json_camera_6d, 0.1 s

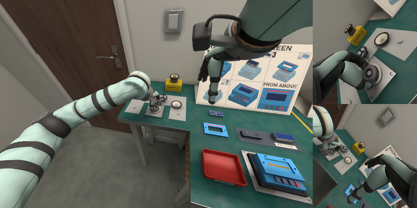R 126 -43 262, 3 74 67, 10 -67 74, 81, tips 13 -10 103, 18 89 104, 3 89 105. L -9 14 518, 3 74 67, -36 63 -68, 38, tips 13 -13 104, 20 -64 105, 5 -63 105. Camera 390, -3 -74 -67
{"right": {"position": [0.126, -0.043, 0.262], "rotation": [-0.994, -0.046, 0.098, 0.104, -0.668, 0.737], "gripper": 0.081, "thumb": [0.013, -0.010, 0.103], "index": [0.018, 0.089, 0.104], "middle": [0.003, 0.089, 0.105]}, "left": {"position": [-0.009, 0.014, 0.518], "rotation": [0.931, 0.222, -0.290, -0.364, 0.634, -0.682], "gripper": 0.038, "thumb": [0.013, -0.013, 0.104], "index": [0.020, -0.064, 0.105], "middle": [0.005, -0.063, 0.105]}}

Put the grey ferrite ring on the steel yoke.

{"right": {"position": [0.126, -0.043, 0.262], "rotation": [-0.994, -0.046, 0.098, 0.104, -0.668, 0.737], "gripper": 0.081, "thumb": [0.013, -0.010, 0.103], "index": [0.018, 0.089, 0.104], "middle": [0.003, 0.089, 0.105]}, "left": {"position": [-0.009, 0.014, 0.518], "rotation": [0.931, 0.222, -0.290, -0.363, 0.635, -0.682], "gripper": 0.023, "thumb": [0.013, -0.024, 0.103], "index": [0.020, -0.058, 0.104], "middle": [0.005, -0.058, 0.104]}}
